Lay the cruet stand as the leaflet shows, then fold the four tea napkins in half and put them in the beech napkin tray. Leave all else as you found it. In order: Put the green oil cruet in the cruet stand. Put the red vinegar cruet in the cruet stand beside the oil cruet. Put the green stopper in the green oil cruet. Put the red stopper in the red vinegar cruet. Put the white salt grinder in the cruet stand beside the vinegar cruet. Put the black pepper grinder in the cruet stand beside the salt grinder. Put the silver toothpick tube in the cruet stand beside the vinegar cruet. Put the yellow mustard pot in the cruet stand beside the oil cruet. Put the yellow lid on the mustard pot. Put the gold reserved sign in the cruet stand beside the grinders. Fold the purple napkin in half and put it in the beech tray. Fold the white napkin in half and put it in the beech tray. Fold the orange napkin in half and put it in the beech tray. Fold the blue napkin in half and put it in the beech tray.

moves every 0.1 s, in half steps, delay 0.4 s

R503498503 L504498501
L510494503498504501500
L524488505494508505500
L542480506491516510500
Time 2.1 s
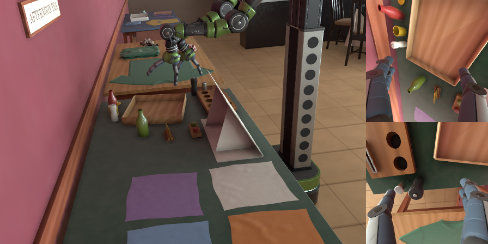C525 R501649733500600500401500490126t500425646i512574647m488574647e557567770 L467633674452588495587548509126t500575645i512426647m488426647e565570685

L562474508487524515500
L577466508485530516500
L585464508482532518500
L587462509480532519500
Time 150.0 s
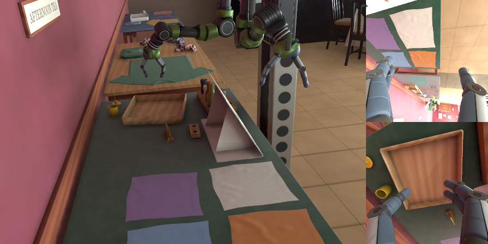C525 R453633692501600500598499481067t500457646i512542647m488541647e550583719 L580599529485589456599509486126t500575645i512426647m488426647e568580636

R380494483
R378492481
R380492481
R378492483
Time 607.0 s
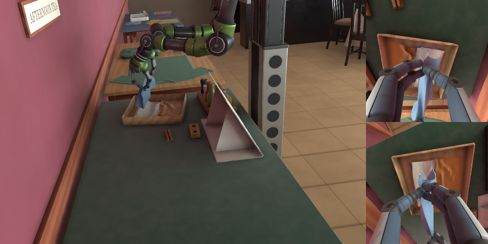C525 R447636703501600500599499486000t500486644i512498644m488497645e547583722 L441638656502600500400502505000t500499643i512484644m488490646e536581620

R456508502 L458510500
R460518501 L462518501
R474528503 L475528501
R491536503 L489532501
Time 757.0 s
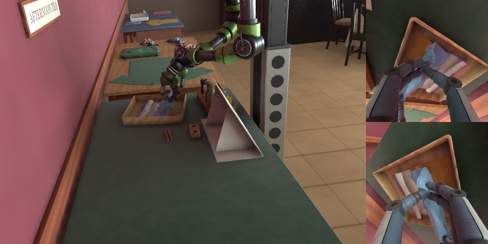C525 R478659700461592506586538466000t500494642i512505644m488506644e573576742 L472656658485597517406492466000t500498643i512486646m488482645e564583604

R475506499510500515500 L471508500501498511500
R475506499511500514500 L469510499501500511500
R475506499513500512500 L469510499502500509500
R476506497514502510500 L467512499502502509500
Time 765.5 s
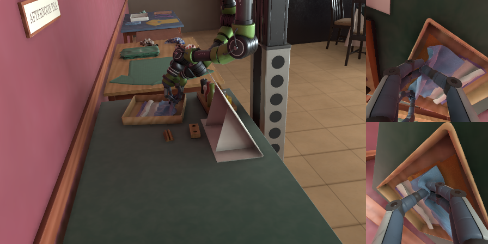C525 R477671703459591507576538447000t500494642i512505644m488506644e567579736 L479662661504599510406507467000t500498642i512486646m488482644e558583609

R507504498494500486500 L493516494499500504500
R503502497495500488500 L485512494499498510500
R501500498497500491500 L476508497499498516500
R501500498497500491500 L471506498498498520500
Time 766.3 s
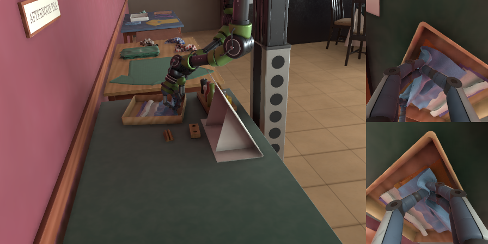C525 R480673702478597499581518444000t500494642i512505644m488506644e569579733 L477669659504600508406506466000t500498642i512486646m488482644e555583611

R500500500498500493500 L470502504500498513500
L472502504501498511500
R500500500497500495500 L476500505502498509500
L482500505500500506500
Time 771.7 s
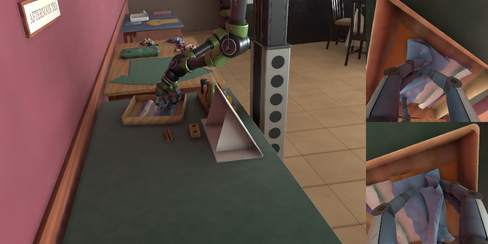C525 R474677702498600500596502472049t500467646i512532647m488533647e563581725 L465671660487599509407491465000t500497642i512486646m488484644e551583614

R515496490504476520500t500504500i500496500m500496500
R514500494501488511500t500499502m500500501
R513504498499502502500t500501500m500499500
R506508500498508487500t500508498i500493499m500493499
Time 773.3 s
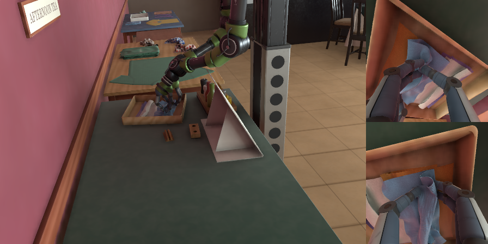C525 R477678701502600499598498480025t500478646i512520647m488521647e564581725 L465671660487599509407491465000t500497642i512486646m488484644e551583614

hold
Rt500496500i500503500m500502500
R502504501500504500500m500503500
R499502502500510500500t500493500i500505500m500505500
R497502503500514500500t500492500i500504500m500506500
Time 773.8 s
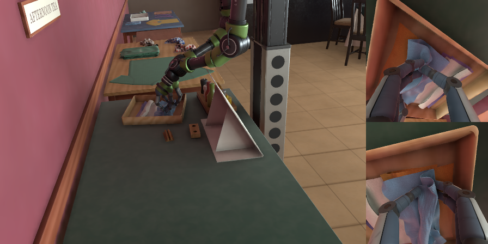C525 R476679701502600499598498480025t500479645i512521647m488521647e563581725 L465671660487599509407491465000t500497642i512486646m488484644e551582614

R494502505500514500500t500491500i500504500m500507500
R494502507500514500500t500490501i500505500m500509500
R494502507500514500500t500489501i500506500m500505500
R494502507500514500500t500489501i500508500m500504500
R494502507502512501500t500489500i500508500m500503500
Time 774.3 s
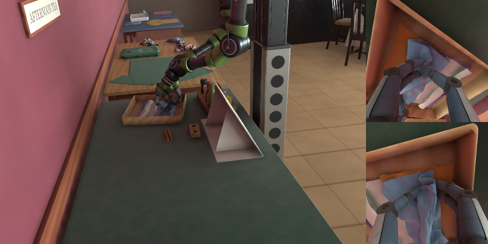C525 R476679701502600499597498476034t500474645i512525646m488525646e562581725 L465671660487599509407491465000t500497642i512486646m488484644e551583614

R494502507500510500500t500491500i500504500
hold
R499502504500504500500t500497500i500499500m500499500
Rt500508500i500494500m500494500
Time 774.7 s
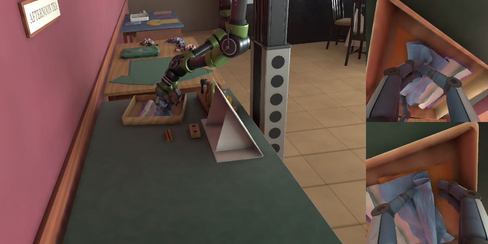C525 R475679702502600499595498469048t500466645i512530646m488531646e561582724 L465671660487599509407491465000t500497642i512486646m488484644e551582614

Rt500517498i500489498m500489498 Lt500487493
Rt500522496i500485497m500485497
Rt500498501i500505500m500506500
R502500501t500490503i500509502m500510502 Lm500506498
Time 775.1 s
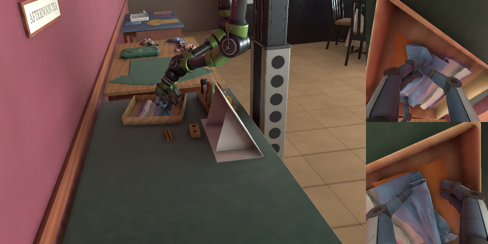C525 R474679702501600498594498466057t500459645i512534646m488533646e560582724 L465671660487599509407491465000t500497642i512486646m488485644e551583614

Rt500487503
Rt500490502m500506501
Rt500492501
Rt500493501m500501500
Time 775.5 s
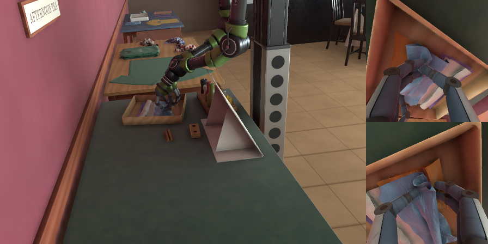C525 R474679702501600499594498465036t500474644i512527645m488526645e560582724 L465671660487599509407491465000t500497643i512486646m488485644e551582614

hold
hold
hold
hold
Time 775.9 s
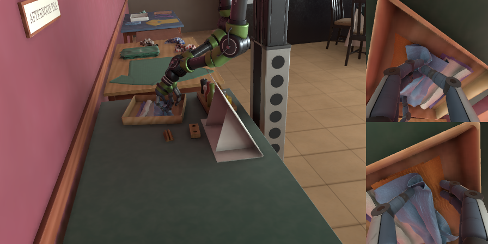C525 R474679702501600499594499465053t500464646i512533647m488534647e561582724 L465671660487599509407491465000t500497643i512486646m488485644e551582614

hold
R502500501499500496500
R500498500497500491500t500497500i500501500
R499498502496500486500
R499498502494500484500t500502500i500499500m500498500
R502498501496498486500t500505499i500495499m500496499
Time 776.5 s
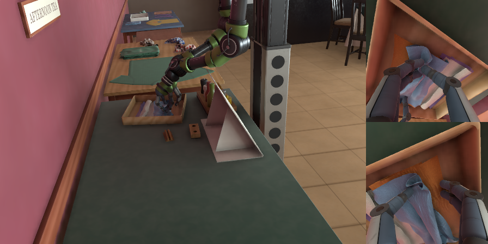C525 R474679702501600499594499465054t500463646i512533647m488534647e561582724 L465671660487599509407491465000t500497643i512486646m488485644e551583614

R507500498497496489500t500503500i500496500m500497500
R509500497498494491500t500505500i500497500m500497500
R512500495498492493500t500502500
R512502493497490495500t500509499i500494499m500493499
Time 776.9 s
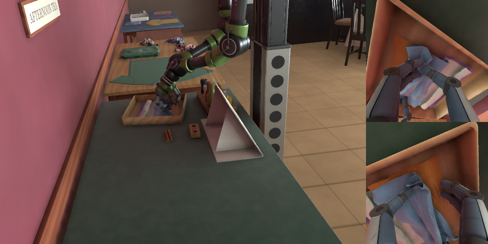C525 R473678703506600497594493465054t500463645i512534647m488534647e559582723 L465671660487599509407491465000t500497643i512486646m488485644e551583614

R512502493497490495500t500504500i500495500m500495500
R511502493498488493500t500504501i500495500m500496500
R511500493498486493500t500503501i500496501m500496501
R511502493498484493500t500504500i500496500m500496500
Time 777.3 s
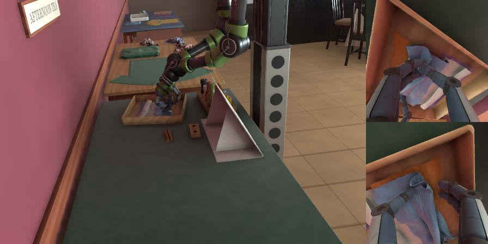C525 R474678702512599496594488469045t500467645i512530647m488530646e558582722 L465671660487599509407491465000t500497643i512486646m488485644e551583614

R510502495498484493500t500504500i500496500m500495500
R509502497498486493500t500504500i500497500
R509502497500490494500t500504501
R507502498499494496500t500506499i500494499m500495499
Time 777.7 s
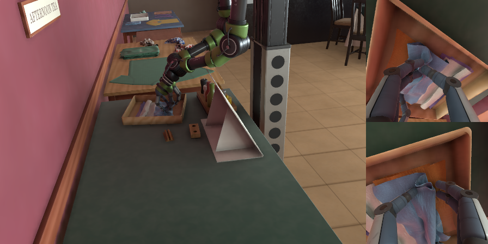C525 R476678701514599496595485474035t500473645i512524647m488525646e558582722 L465671660487599509407491465000t500497643i512486646m488485644e551582614

Rt500513495i500488496m500489496
Rt500514495i500486496m500487496
R502500499t500508498i500493498m500492498
Rt500500501i500499501m500498501
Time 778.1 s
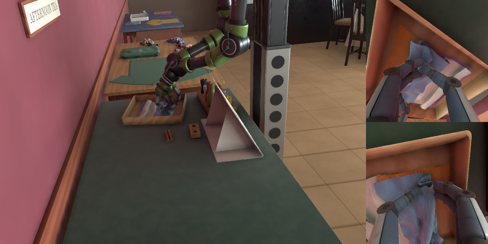C525 R477678701518598496597482482025t500478645i512520647m488520646e558582722 L465671660487599509407491465000t500497643i512486646m488485644e551583614

Rt500496503
Ri500502502m500502502
Rt500497502
hold
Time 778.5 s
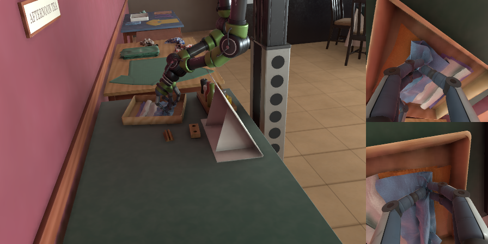C525 R477678700519598496597481483002t500490641i512509643m488510643e558582722 L465671660487599509407491465000t500497643i512486646m488485644e551583614

Rt500498501
hold
Rt500498501i500501501
hold
R502498499501500504500m500501501
R502496499501500511500t500497501i500502500m500503501
R504494499501500517500i500503500m500503501
R504492499503500520500
R506492500503502520500
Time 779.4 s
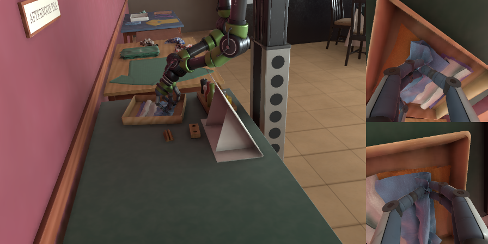C525 R477678700519598496597481483009t500486644i512512646m488512646e558582722 L465671660487599509407491465000t500497643i512486646m488485644e551583614

R504492499503502520500m500501500
R504494499501500517500
R502494499500500513500
hold
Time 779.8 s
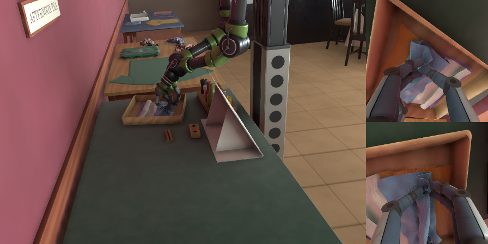C525 R477678700512599497598488483014t500484645i512514647m488515647e561582723 L465671660487599509407491465000t500497643i512486646m488485644e551583614

hold
hold
hold
hold
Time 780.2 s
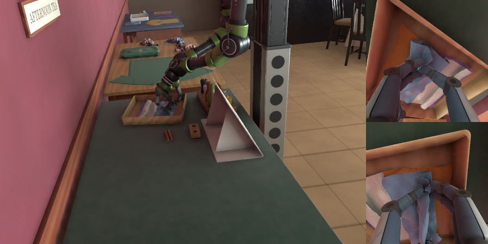C525 R477677700503600498598497482015t500484645i512515647m488515647e565581726 L465671660487599509407491465000t500497643i512486646m488485644e551583614

R504504499
R506508500
hold
Rt500503500i500497500m500497500
Rt500506498i500495498m500495498
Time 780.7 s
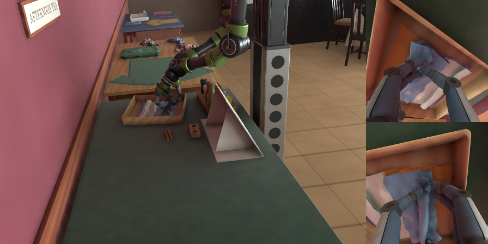C525 R477676700501600498598498482015t500484645i512515647m488515647e566581726 L465671660487599509407491465000t500497643i512486646m488485644e551583614

R504500499t500513495i500489496m500489496
Rt500518492i500485494m500485494
R506500500t500514493
hold
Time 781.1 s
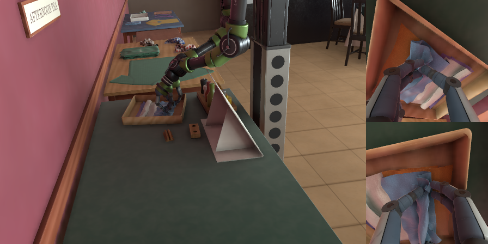C525 R478677700501600498598498482010t500486645i512513646m488513646e565581726 L465671660487599509407491465000t500497643i512486646m488485644e551583614

Ri500491497m500491497
hold
hold
Rt500511495i500491496
